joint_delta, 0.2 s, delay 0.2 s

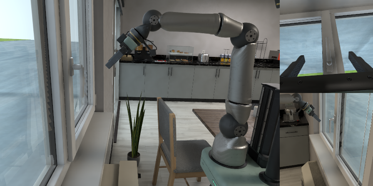R joints -2 -2 -2 92 0 46 0, 575 1 1339, 69 0 -72, 0 100 0, 110. Torso joints 530. Camera 513 805 1447, -7 -96 -27, -100 6 4

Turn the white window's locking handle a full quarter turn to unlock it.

R500561501501500438502500
